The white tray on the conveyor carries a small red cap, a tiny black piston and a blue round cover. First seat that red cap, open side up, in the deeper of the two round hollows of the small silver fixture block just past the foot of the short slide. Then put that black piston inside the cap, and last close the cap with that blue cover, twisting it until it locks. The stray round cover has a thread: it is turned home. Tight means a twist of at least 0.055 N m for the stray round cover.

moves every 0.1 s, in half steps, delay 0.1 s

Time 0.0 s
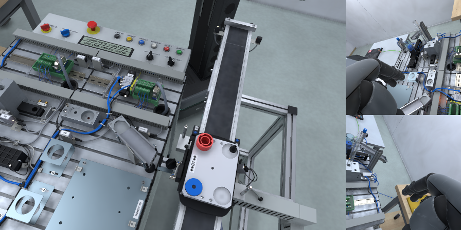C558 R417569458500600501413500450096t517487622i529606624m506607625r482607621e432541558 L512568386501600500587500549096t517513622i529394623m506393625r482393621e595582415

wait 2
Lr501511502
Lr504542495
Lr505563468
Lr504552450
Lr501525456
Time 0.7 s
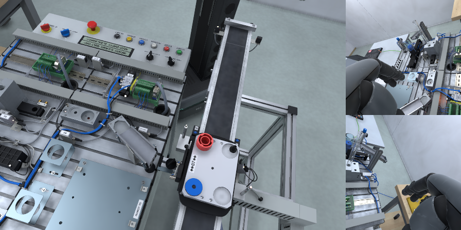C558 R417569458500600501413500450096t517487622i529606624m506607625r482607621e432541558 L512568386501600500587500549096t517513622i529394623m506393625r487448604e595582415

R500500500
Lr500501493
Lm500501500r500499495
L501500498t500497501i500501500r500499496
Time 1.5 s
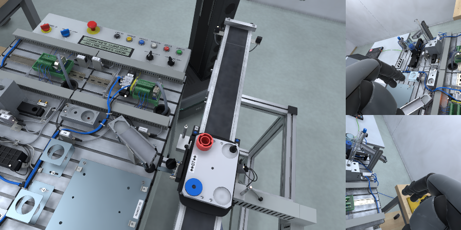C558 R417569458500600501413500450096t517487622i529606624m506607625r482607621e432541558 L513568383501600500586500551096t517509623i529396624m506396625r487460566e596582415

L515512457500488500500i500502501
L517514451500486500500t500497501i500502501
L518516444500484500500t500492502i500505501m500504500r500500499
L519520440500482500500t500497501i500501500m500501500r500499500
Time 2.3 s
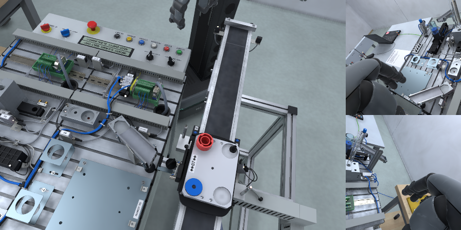C558 R417569458500600501413500450096t517487622i529606624m506607625r482607621e432541558 L520577359500600501571499570084t517502625i528402625m506401625r487460566e597583416

L521540431498478500500t500501499i500502500m500502500r500500501
L521546431498478499500t500499500i500501500m500502500r500499500e502500501
L521550433498476499500t500493500i500504500m500505500r500500499e502496500
L520554438498476500500t500500499i500501499m500502500r500500501
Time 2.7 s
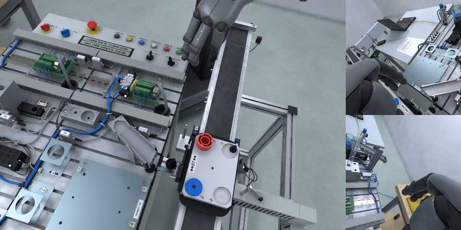C558 R417569458500600501413500450096t517487622i529606624m506607625r482607621e432541558 L524584346501600501561499580079t517500624i528404626m506404625r487460566e597583416

L519558442498478500500t500503499i500500499m500500499r500500501
L515560449498480500500t500498500i500501500m500504500r500500501
L512562456498480500500t500501500i500501500m500501500
L510562463498480500500t500498500m500501500
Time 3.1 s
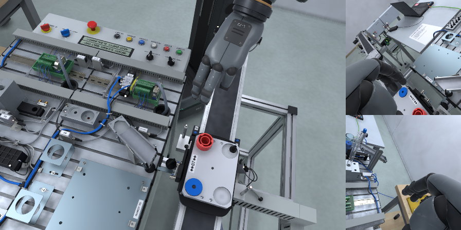C558 R417569458500600501413500450096t517487622i529606624m506607625r482607621e432541558 L529598332501600501545499589073t517497624i528406625m506408624r487460567e596585416

L509558467500482500500t500492500i500505500m500504500r500500498
L506554474500484500500t500499499i500503500m500501500r500500501
L506550480498484500500t500497500m500504500r500500499
L503544487498486500500t500504499m500499500r500500501
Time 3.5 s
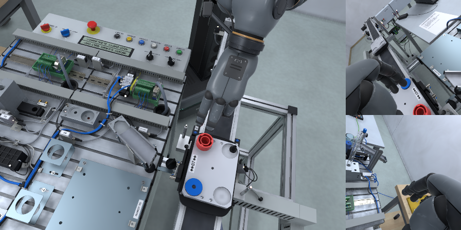C558 R417569458500600501413500450096t517487622i529606624m506607625r482607621e432541558 L531610326501600501534499594065t517493624i527410625m506411625r487460566e594587416

L502536489498490500500
L500526492500494500500
L501518496500496500500t500501500
L501510498
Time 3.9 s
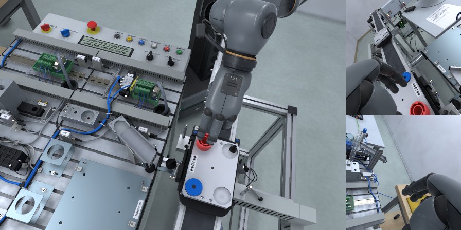C558 R417569458500600501413500450096t517487622i529606624m506607625r482607621e432541558 L531618323500600501526499596069t517496623i527410625m506410625r487460567e592590416

L502506500500498500500
L500500502
hold
hold
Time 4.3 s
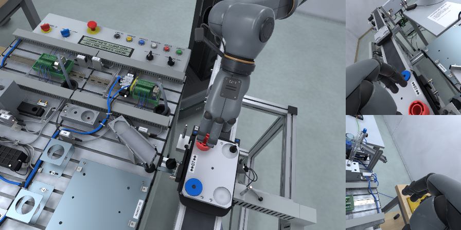C558 R417569458500600501413500450096t517487622i529606624m506607625r482607621e432541557 L531619323500600501525499597070t517496623i527410625m506410625r487460567e592591416

hold
L500506498t500498500i500502500m500502500
L501512494t500494500i500501500e502496500
L500522492t500497500m500502500
L502528491t500496500i500503500m500504500
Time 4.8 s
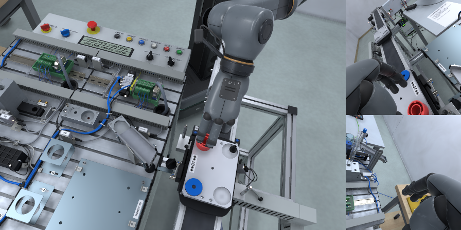C558 R417569458500600501413500450096t517487622i529606624m506607625r482607621e432541557 L531620323500600501525499597067t517495623i527411625m506411625r487460567e592590416

L500534492m500504500
L500538492t500496500i500503500m500505500
L501536494i500504500
L501534498
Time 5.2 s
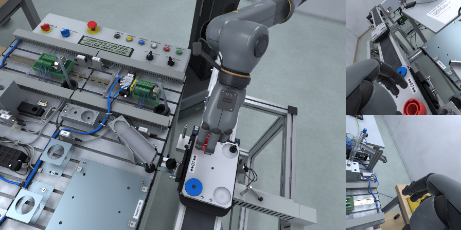C558 R417569458500600501413500450096t517487622i529606624m506607625r482607621e432541557 L531627321500600501525499597059t517491623i527414625m506416625r487460567e591592416

L500526500t500497500i500500499m500501500
L500518500t500492500i500502500m500504500r500500498
L500508500t499500500i500501500m500501500r500501500
Lt500502500r500500501
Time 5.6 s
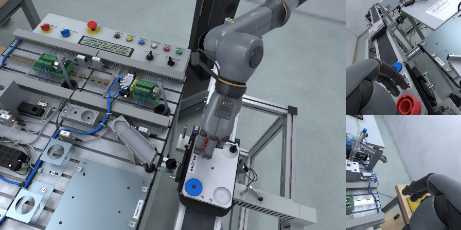C558 R417569458500600501413500450096t517487622i529606624m506607625r482607621e432541557 L531633320500600501525499597053t517486623i527416625m506418625r487460566e590594417

Lm500498500r500500501
Lm500499500
Lt500497500i500503500m500503500
L502500500t500497500i500501500m500501500
Lt500493500i500503500m500503500r500500498
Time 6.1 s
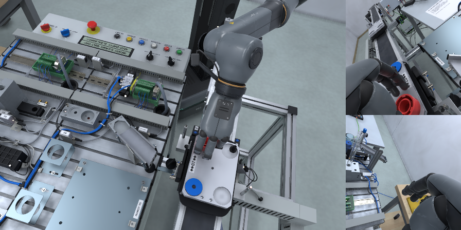C558 R417569458500600501413500450096t517487622i529606624m506607625r482607621e432541557 L531634320500600501525499597053t517488623i527418625m506419625r487460567e590595417

Lt499500500i500501500m500501500r500499500
Lt500496500i500503500m500503500r500500499
Lt500501500m500501500r500500501
Lt500498500i500503500m500503500
Lt500494500i499507500m500507500
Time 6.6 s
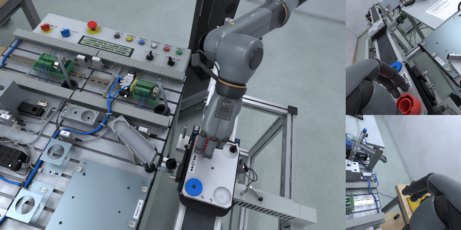C558 R417569458500600501413500450096t517487622i529606624m506607625r482607621e432541557 L532634320500600501525499597045t517483624i526422625m506422625r487460566e590595417

Lt500497500i500504500m500504500
Lt500495499r500500499
Lt501491499i500504499m500503499r500500497
Lt501487498i500506499m500506498
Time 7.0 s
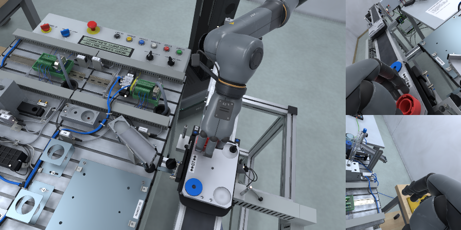C558 R417569458500600501413500450096t517487622i529606624m506607625r482607621e432541557 L532634320500600501525499597037t517480623i526427625m506426625r487460566e590595417

Lt501489498r500500497
Lt501489498i499507499m500508498r500500497
Lr500500497
Lt500489498r500500497
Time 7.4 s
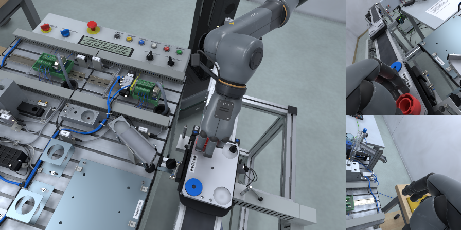C558 R417569458500600501413500450096t517487622i529606624m506607625r482607621e432541557 L532634320500600501525499597033t517477623i526428625m506427624r487460563e590595417

Lr500500497
hold
L500496500t501488497r500499498
L500490500
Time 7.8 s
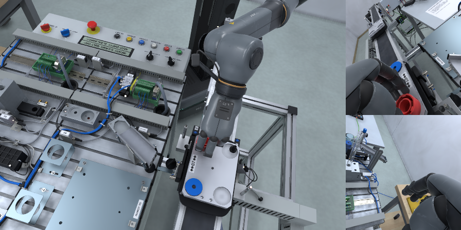C558 R417569458500600501413500450096t517487622i529606624m506607625r482607621e432541557 L532634320500600501525499597033t517477623i526428625m506428624r487460559e590595417

L500480500
L500472502r500499499
L499462502
L494456501
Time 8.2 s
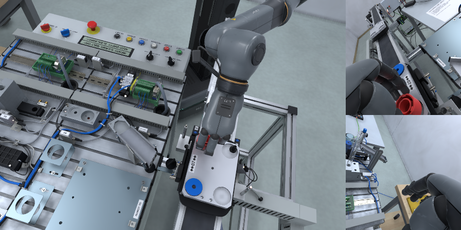C558 R417569458500600501413500450096t517487622i529606624m506607625r482607621e432541557 L532629320500600501525499597033t517477623i526428625m506428624r487458557e591593416

L483454506
L470456513
L455466519
L442478526
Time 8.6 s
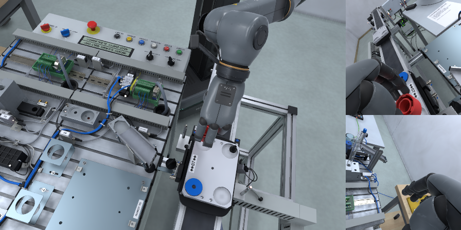C558 R417569458500600501413500450096t517487622i529606624m506607625r482607621e432541557 L528621322500600501525499597033t517477623i526428625m506428624r487458557e590590415

L433490530
L428498534
L423504533
L422510533e465504490
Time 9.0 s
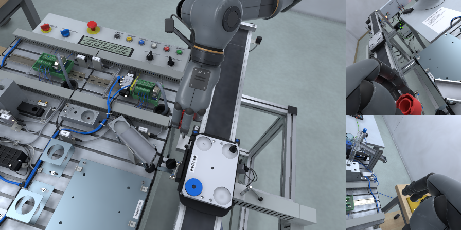C558 R417569458500600501413500450096t517487622i529606624m506607625r482607621e432541557 L515618328501600501525499597033t517477623i526428625m506428624r487458557e585591413

L420516535
L420518535
L418522536
L418524536
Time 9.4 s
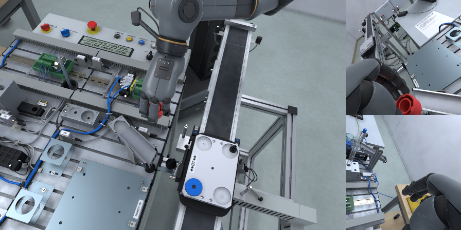C558 R417569458500600501413500450096t517487622i529606624m506607625r482607621e432541558 L497621335501600501525499597033t517477623i526428625m506428624r487458557e576593411

L420528535
L422530535
L424534535
L428538534
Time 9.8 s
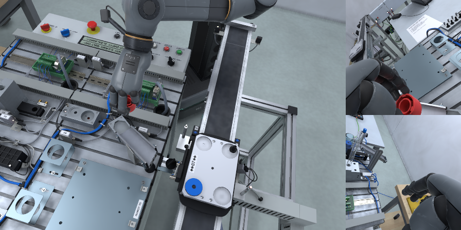C558 R417569458500600501413500450096t517487622i529606624m506607625r482607621e432541557 L480627342501600501525499597033t517477623i526428625m506428624r487458557e564597411

L433540530
L437542527
L444544526
L450546522
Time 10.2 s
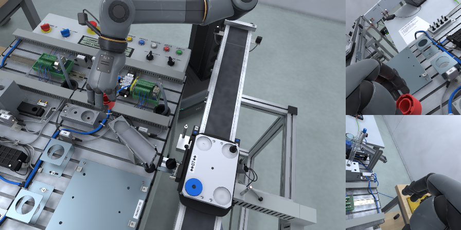C558 R417569458500600501413500450096t517487622i529606624m506607625r482607621e432541558 L463637350501600501525499597033t517477623i526428625m506428624r487458557e550601413

L459546518
L464546515
L474546510
L480542509
